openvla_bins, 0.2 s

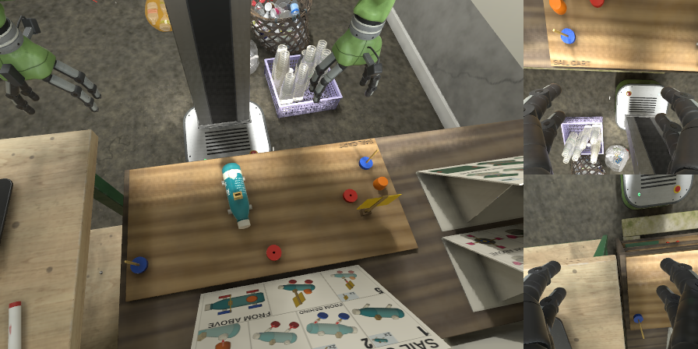R -437 -161 579, -5 41 91, 100 -6 8, 116, tips 18 -66 147, 18 66 147, -18 66 147, -18 -66 147. L 193 -207 641, -3 47 88, -98 15 -12, 115, tips 18 66 147, 18 -65 147, -18 -65 147, -18 65 147. Base. Camera 740, 5 -41 -91

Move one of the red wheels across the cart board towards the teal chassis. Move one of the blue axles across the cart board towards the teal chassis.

141 150 108 125 141 152 201 128 131 128 128 123 128 128 123 128 128 133 128 143 158 113 105 131 122 200 128 125 128 128 134 128 128 134 128 128 123 128 128 128 128
